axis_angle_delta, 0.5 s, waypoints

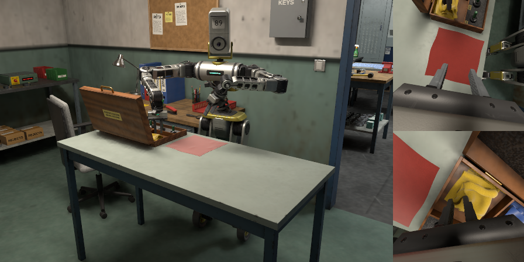R 469 -194 69, 0 -1 -100, 60 -80 1, 22. L 418 114 207, -8 -53 -85, -99 14 0, 49. Base. Camera 2037 950 680, -83 -47 -30, -49 87 -1

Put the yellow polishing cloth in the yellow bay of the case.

right position: -0.6 0.0 0.5; rotation: 0.00 0.00 1.00 33.1
left position: 0.0 0.0 -0.1; rotation: 0.29 0.95 0.11 0.1
base: 0.0 0.0 0.0
